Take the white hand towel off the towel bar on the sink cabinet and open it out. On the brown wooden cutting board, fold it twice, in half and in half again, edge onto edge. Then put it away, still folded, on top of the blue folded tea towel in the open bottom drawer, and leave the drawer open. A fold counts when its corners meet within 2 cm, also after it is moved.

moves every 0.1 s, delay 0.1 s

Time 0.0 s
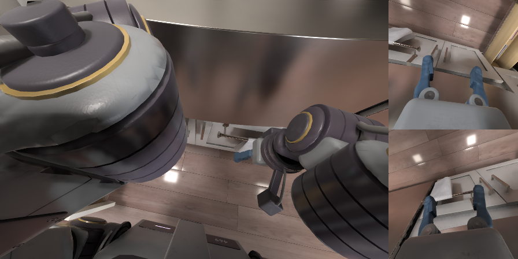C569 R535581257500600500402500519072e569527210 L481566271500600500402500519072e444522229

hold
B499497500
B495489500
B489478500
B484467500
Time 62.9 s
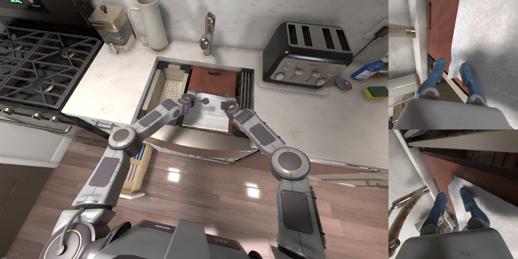C569 R543651350501557582499582443027e563593255 L500651359530557577480582447026e441605276

R501471502 L500470502
R500468501500500500500 L500468501
R500469500500500501503 L500470500500501501506
R501474497e510486497 L499476499502508506500e492489502
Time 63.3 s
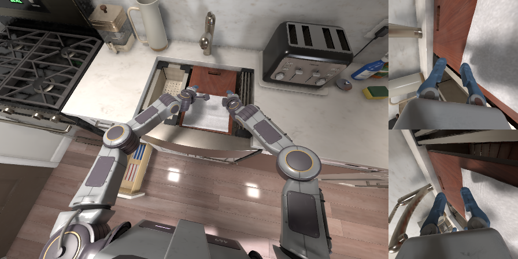C569 R543643351502557582499582443029e565588255 L500642359530557577480582447026e439601277

R502480494500500501500 L497483498503515511510
R503485492500501501500 L495488496505522514500
R504489490500501501503 L494491495505525516503
R505490486500501502500 L490492493506526517500
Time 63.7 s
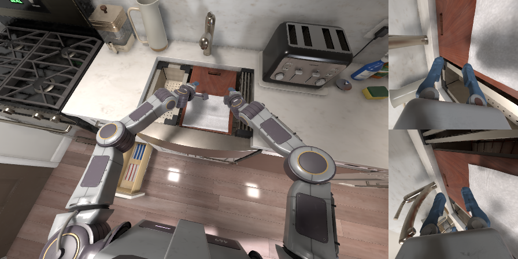C569 R544637349502557582498582443032e568584254 L499637358535558574464581454038e436598278

R508490481500501502500 L487492491506527517504
R509490477500501502500 L484493489506527517500
R510491475500501502504 L482494488506527517504
R511491471500501502500 L479494487506527517500
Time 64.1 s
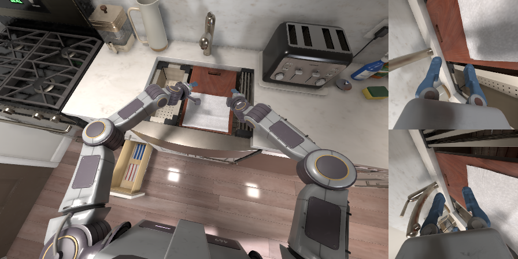C569 R546634343501557582496582443035e574581251 L495635356544560567439575473045e430593278

R513492468 L477495485505526517504
R514492464500501502500 L475496484505526517500
R514493463499501502504e531495477 L473496483505526517503
R515493461 L471497482506527518500
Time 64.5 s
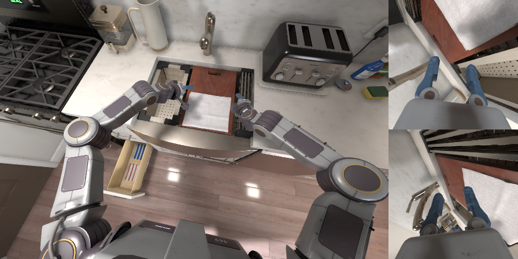C569 R550631333501557582494582443039e583577246 L489633351550565557422563497052e422588277

R516493459500501501500 L469497481506527518504e475486492
R517493457500501501500 L468498480506527518500e476487491
R516494458500502502500 L470498481505525516500e481489492
R512496469 L477499486503519512500
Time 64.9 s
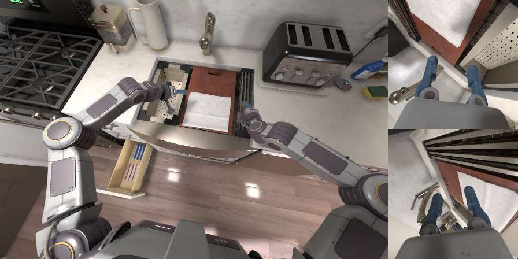C569 R554629321501557582492582443042e593575237 L479632346552571547415546525058e414583275

R507498482
hold
hold
hold
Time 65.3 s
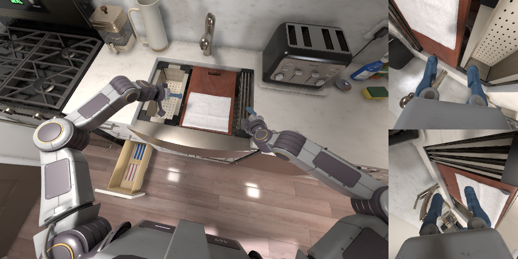C569 R557629315502557582490582443042e598575232 L475633343552574542415539537058e411582274

hold
R500501493500500500503 L520508498504514504500
R499503485501500501505 L540516496509529509500
R499504479502501501500 L554523493512541512500
R499504476502501502506 L557526492513546513500
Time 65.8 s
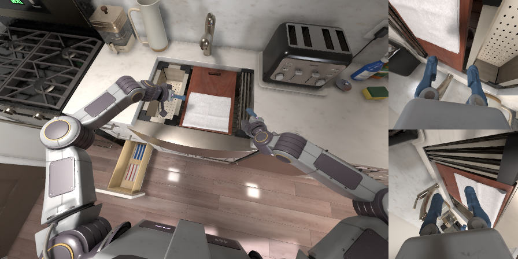C569 R557629312501557582490582444045e598575231 L481635342555575537421533552058e414582275

R498504476502501502500 L550526493514548514500
R498504476502501502500 L543526494514548514500
R498504476502501502500 L532526495514548514500
R498504476502501502504 L522525496513546513500
